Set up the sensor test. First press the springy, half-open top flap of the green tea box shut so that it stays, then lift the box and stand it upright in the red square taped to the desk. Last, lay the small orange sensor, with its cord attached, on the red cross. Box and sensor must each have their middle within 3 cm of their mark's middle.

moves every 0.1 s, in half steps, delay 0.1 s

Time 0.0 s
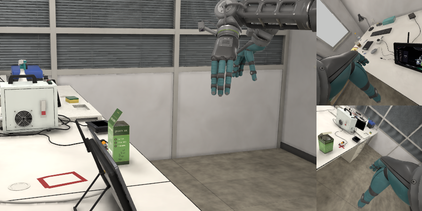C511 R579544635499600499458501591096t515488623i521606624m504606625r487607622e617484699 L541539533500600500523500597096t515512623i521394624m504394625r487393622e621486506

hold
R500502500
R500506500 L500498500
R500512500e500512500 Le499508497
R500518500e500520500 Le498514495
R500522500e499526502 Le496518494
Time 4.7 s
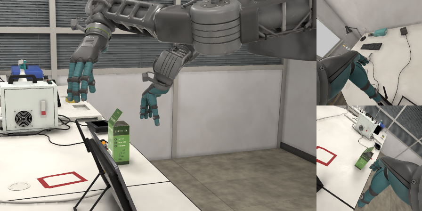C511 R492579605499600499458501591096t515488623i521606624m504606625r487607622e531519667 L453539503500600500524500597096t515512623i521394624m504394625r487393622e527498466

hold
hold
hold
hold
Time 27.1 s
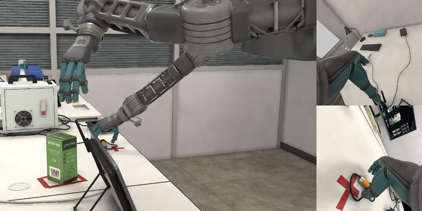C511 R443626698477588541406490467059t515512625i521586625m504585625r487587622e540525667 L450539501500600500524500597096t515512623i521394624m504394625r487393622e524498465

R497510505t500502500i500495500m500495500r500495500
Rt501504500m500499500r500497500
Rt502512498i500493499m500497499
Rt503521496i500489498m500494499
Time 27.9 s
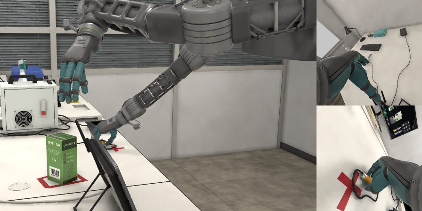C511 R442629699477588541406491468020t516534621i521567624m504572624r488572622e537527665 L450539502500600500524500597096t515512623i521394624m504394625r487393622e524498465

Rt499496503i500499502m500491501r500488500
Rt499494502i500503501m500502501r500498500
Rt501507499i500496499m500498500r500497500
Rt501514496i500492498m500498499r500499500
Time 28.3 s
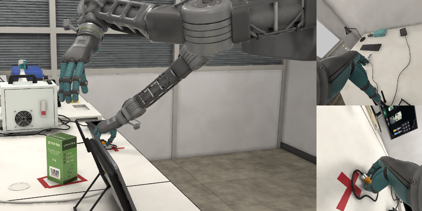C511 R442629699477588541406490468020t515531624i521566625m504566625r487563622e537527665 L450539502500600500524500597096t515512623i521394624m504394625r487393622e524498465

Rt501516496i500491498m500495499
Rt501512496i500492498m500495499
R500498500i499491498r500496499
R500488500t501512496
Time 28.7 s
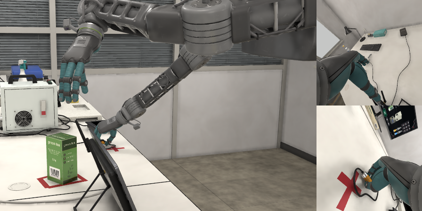C511 R442629699477588541406490468013t516536623i521564625m504565625r487563622e537527665 L450539502500600500524500597096t515512623i521394624m504394625r487393622e524498465

R500478500i499490497
R501470503i500489497m500497499
R502470501
R500482500
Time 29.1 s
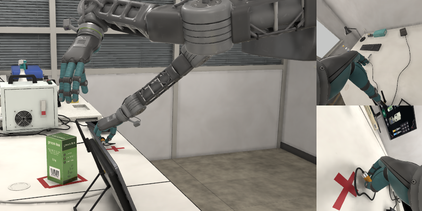C511 R443625699477588541406491468012t516536623i520564625m504564625r487560622e539524668 L450539502500600500524500597096t515512623i521394624m504394625r487393622e524498465

hold
hold
hold
hold
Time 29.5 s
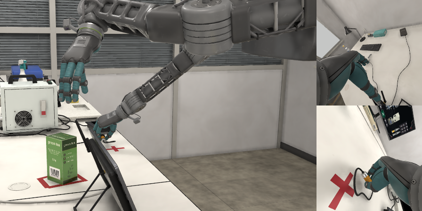C511 R442623699477588541406490468012t516536623i521564625m504564625r487560622e540522669 L450539502500600500524500597096t515512623i521394624m504394625r487393622e524498465

hold
R512500494500492500500
R524502487500484500500
R537504482500474500500
R544506477500468500500
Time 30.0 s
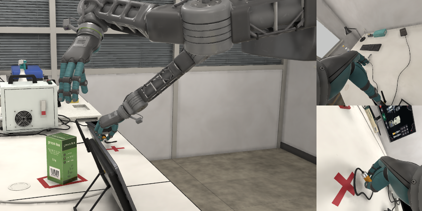C511 R445623698475588540408491462012t516536623i521564625m504564625r487560622e542521670 L450539502500600500524500597096t515512623i521394624m504394625r487393622e524498465

R547508476500466500500
R544512479500468500500
R529518485500478500500
R515524492500488500500
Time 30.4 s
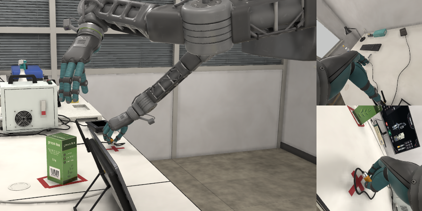C511 R454624693466588533419491442012t516536623i521564625m504564625r487560622e547520672 L450539502500600500524500597096t515512623i521394624m504394625r487393622e524498465

R506522496500494500500
R503514499
hold
R500502500t500513496m500498500
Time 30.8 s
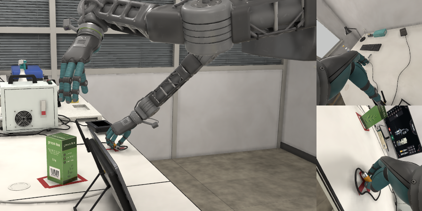C511 R456629692464588531423490437012t516536623i521564625m504564624r487560622e547523670 L450539501500600500524500597096t515512623i521394624m504394625r487393622e524498465

hold
hold
Rt500510497i500492498
R500500500t500503499i500497499m500499500r500499500
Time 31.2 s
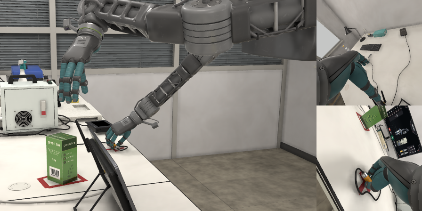C511 R456629692464588531423491437012t515536623i521564625m504564625r487560622e547523670 L450539502500600500524500597096t515512623i521394624m504394625r487393622e524498465

R500496500t500499500i500501500m500501500r500501500
R500490500t500497500i500503500m500504500r500503500
R502472501t500495500i500505500m500506500r500506500
R506454496t500479500i500517499m500517500r500519500
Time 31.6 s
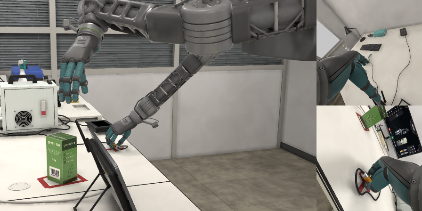C511 R456628692464588531423491437016t515534624i521565625m504565625r487561622e547522671 L450539501500600500524500597096t515512623i521394624m504394625r487393622e524498465

R517438488t500470501i500526500m500522501r500526500
R527428480t500466501i500533499m500529501r500535500
R529428476t500475500i500525499m500526500r501526500e553440528
R526434477t500483498r500517499e553448519
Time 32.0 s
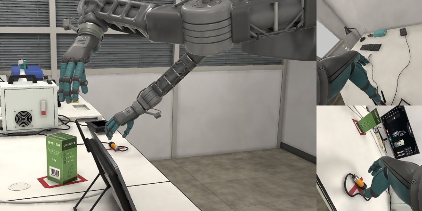C511 R459615689464588531423491437070t515505625i521592626m504589626r487589622e555510678 L450539502500600500524500597096t515512623i521394624m504394625r487393622e524498465

R524438478r500507499e552458512
R517450484498500499500e547480503
R511468490t500498499e542502496
R508478493r500501500e539512492
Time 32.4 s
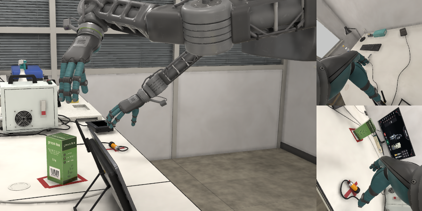C511 R464603685464588531423491437096t515489623i521606624m504606626r487606622e565502680 L450539502500600500524500597096t515512623i521394624m504394625r487393622e524498465

R508480493e533516491
R507480495e530510492
R505486498e520508494
hold
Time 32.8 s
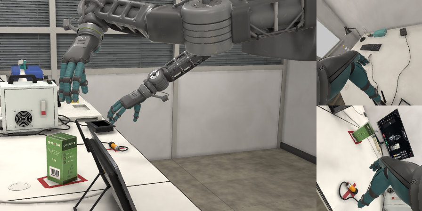C511 R466598683465588530423491437096t515488623i521606624m504606626r487607621e572504679 L450539502500600500524500597096t515512623i521394624m504394625r487393622e524498465

hold
hold
hold
hold
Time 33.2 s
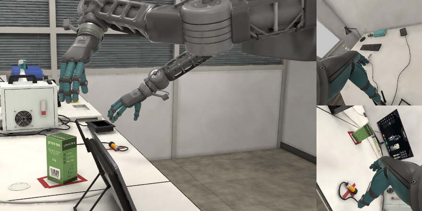C511 R466597683465588530423491437096t515488623i521606624m504606626r487607621e574505678 L450539502500600500524500597096t515512623i521394624m504394625r487393622e524498465

hold
hold
hold
hold
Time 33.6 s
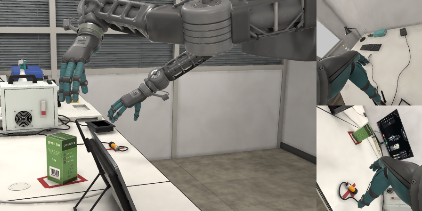C511 R466597683465588530423491437096t515488623i521606624m504606626r487607621e574505678 L450539502500600500524500597096t515512623i521394624m504394625r487393622e524498465

hold
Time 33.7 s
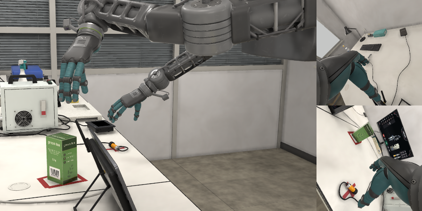C511 R466597683465588530423491437096t515488623i521606624m504606626r487607621e574505678 L450539502500600500524500597096t515512623i521394624m504394625r487393622e524498465

hold
hold
hold
hold
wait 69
done
